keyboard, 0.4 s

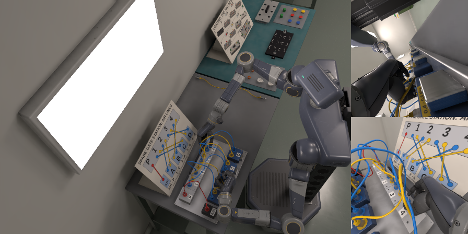R 8 1554 828, 12 82 -57, -99 4 -14, 10, tips 15 29 124, 15 64 125, 6 43 74, -10 41 64, -21 39 59. L 72 1559 667, -47 26 84, -86 7 -50, 9, tips 17 -30 107, 18 -64 108, 6 -44 74, -10 -41 65, -22 -39 59. Base. Camera 1633, -9 83 55, 99 11 0

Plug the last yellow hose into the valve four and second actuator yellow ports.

R> r3 w3 x1 ring 0 0 2 L> d2 r1 s3 x1 ring 0 1 1 little -1 0 1
